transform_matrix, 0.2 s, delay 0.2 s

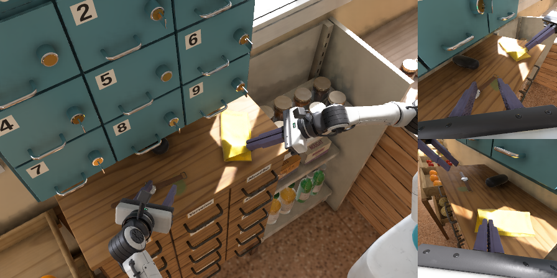R 573 108 45, 49 66 -57, 80 -60 0, 3. L 572 411 90, 58 -58 -58, -71 -71 0, 55. Camera 75 568 1074, 47 -29 -83, -55 -84 -1
right matrix: 0.341 0.803 0.489 0.573 0.459 -0.596 0.659 0.108 0.820 0.000 -0.572 0.045; gripper: 0.003
left matrix: 0.406 -0.706 0.581 0.572 -0.409 -0.709 -0.575 0.411 0.818 -0.004 -0.576 0.090; gripper: 0.055

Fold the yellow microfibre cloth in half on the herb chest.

right matrix: 0.372 0.758 0.535 0.570 0.433 -0.652 0.622 0.110 0.821 0.000 -0.571 0.032; gripper: 0.002
